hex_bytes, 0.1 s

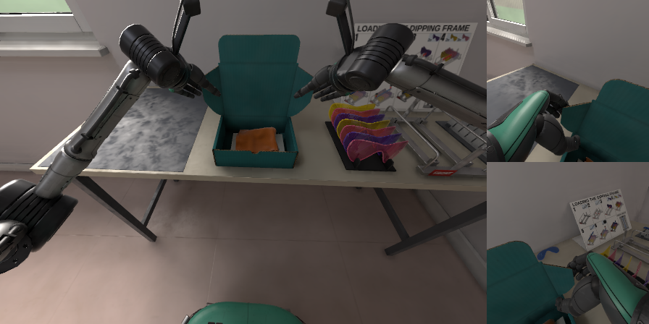R 166 212 446, -47 71 53, 75 0 66, 49, tips 15 15 125, 21 79 125, 4 79 125, -12 79 122, -28 81 110. L -97 209 461, 52 71 47, 67 0 -75, 49, tips 15 -15 124, 21 -79 126, 4 -79 125, -12 -80 122, -28 -82 109. Base. Head 3 34. Camera 391, -1 74 67, 100 1 0

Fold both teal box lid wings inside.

7E180A7DE8008008007D98008008008008008008008008008008008008008008007DD7F47D78008008007BB800800800800800800800800800800800800800800800800800800800800
